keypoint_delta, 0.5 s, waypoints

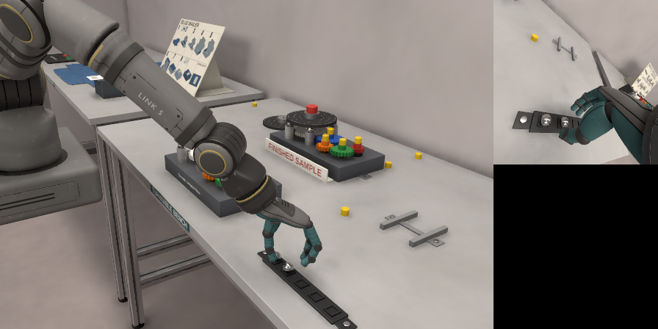R 69 419 600, 0 100 1, 100 0 -3, 37, tips 13 14 105, 18 64 106, 3 64 106. Base. Camera 457, 0 40 92, 100 0 0

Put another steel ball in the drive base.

R499508500497501499506500498t500500500i500500500m500500500 B500500500
